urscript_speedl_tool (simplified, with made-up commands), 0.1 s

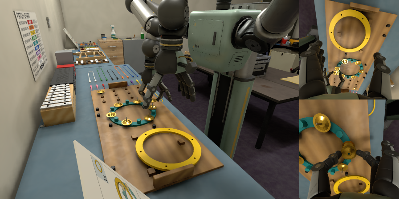R 12 350 739, 3 100 0, 98 -3 18, 37, tips 0 -29 145, 23 85 142, 0 26 147, -23 80 144. L 57 226 477, 0 100 0, -90 0 -43, 126, tips 0 76 145, 23 -74 147, 0 -74 147, -23 -74 147. Base. Camera 1239, 0 43 90, 100 0 0

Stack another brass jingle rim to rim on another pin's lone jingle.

right: speedl(in_tool([0.001, -0.002, 0.019, 0.00, 0.00, 0.00]), a=5)
right: rq_move(211)
right: set_thumb([0.000, 0.000, 0.000])
right: set_index([0.000, 0.000, 0.000])
right: set_middle([0.000, -0.003, 0.010])
right: set_ring([0.000, 0.000, 0.000])
left: speedl(in_tool([0.000, 0.000, 0.000, 0.00, 0.00, 0.00]), a=5)
left: rq_move(0)
left: set_thumb([0.000, 0.000, 0.000])
left: set_index([0.000, 0.000, 0.000])
left: set_middle([0.000, 0.000, 0.000])
left: set_ring([0.000, 0.000, 0.000])
set_base([0.000, 0.000, 0.00])
